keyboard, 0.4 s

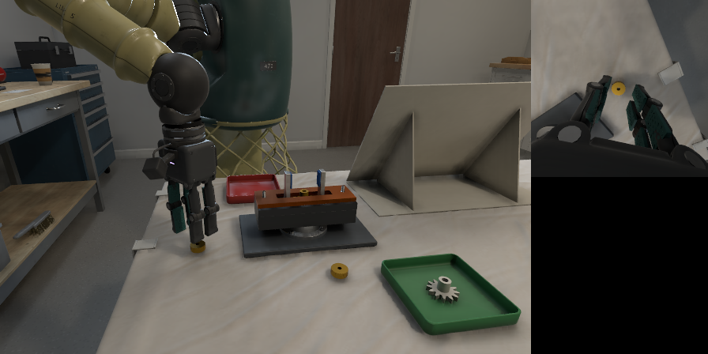R -126 277 480, 0 100 0, -75 0 66, 38. Base. Camera 334, 0 37 93, 100 1 0

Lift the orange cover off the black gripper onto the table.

> d1 r15 w2 e3 z6
